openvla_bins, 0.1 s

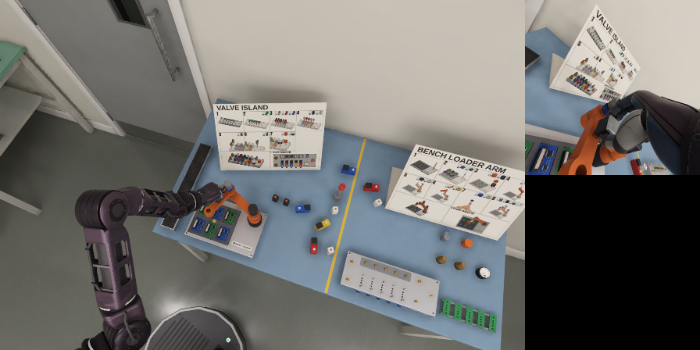R -160 76 1148, 29 35 89, 65 -76 9, 21, tips 13 21 104, 20 54 105, 5 56 105, -9 36 47, -19 35 42. Base. Camera 2076, -3 -41 -91

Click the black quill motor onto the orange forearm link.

128 129 130 128 128 128 18 128 128 128 128 128 128 128 128 128 128 128 128 128 128 128 128 128 128
